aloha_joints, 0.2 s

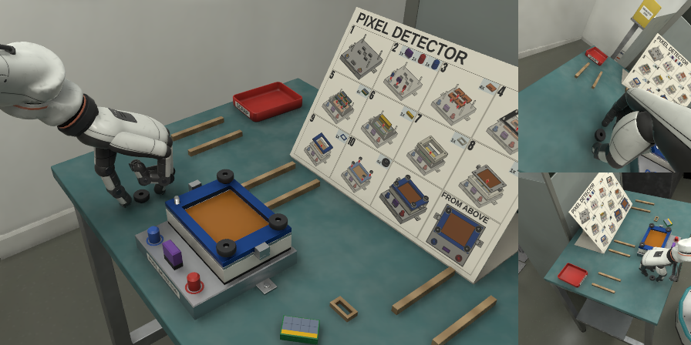R joints -26 -10 129 -53 47 60, 512 132 22, 0 0 -100, 94 -33 0, 23, tips 22 35 177, 21 98 178, 9 61 105, -14 57 92, -31 56 83. Torso joints 355. Base. Camera 68 -517 611, 61 52 -59, 64 -77 -2
[-0.453, -0.169, 2.252, -0.930, 0.825, 1.049, 0.17, 0.022, 0.035, 0.177, 0.021, 0.098, 0.178, 0.009, 0.061, 0.105, -0.014, 0.057, 0.092, -0.031, 0.056, 0.083, 0.355, 0.000, 0.000, 0.000]

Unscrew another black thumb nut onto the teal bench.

[-0.450, -0.178, 2.243, -0.921, 0.838, 1.027, 0.17, 0.022, 0.035, 0.177, 0.021, 0.098, 0.178, 0.009, 0.062, 0.105, -0.014, 0.057, 0.094, -0.030, 0.056, 0.084, 0.355, 0.000, 0.000, 0.000]
